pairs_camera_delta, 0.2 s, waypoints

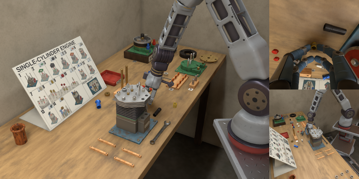R 62 46 1323, -24 80 56, -26 50 -83, 13, tips 18 -15 147, 18 14 147, -18 8 144, -18 -8 144. Base. Camera 761, 0 -86 -52

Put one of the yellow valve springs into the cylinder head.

position x=+0 y=-40 z=-25 grip=-13 thumb thumb_x=+0 thumb_y=+4 thumb_z=-1 index index_x=+0 index_y=-5 index_z=-2 middle middle_x=+0 middle_y=+3 middle_z=+1 ring ring_x=+0 ring_y=-3 ring_z=+1
